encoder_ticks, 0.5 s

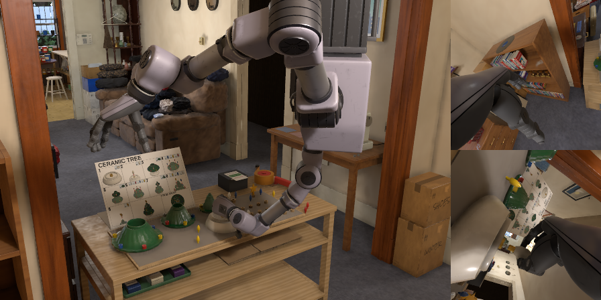R joints -2 0 46 -121 -63 63, 410 -379 977, 6 -99 -10, 99 4 14, 10, tips 15 28 124, 22 63 125, 5 45 63, -12 43 55, -28 41 51. L joints -5 128 127 86 -36 55, 488 386 1467, 0 0 -100, -100 0 0, 96, tips 15 12 123, 26 -105 124, 5 -106 125, -16 -106 122, -40 -102 103. Torso joints 803. Base. Camera 34 1327 1788, 20 -93 -31, -98 -21 0
2028,2049,2576,675,1329,2764,10,15,28,124,22,63,125,5,45,63,-12,43,55,-28,41,51,1990,3507,3498,3024,1641,2671,96,15,12,123,26,-105,124,5,-106,125,-16,-106,122,-40,-102,103,803,0,0,2048

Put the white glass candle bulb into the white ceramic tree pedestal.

2034,2049,2558,671,1324,2779,0,17,38,122,21,52,122,5,45,63,-12,43,56,-28,41,51,1990,3508,3497,3024,1642,2670,96,15,12,123,26,-105,124,5,-106,125,-16,-106,122,-40,-102,103,803,0,0,2048
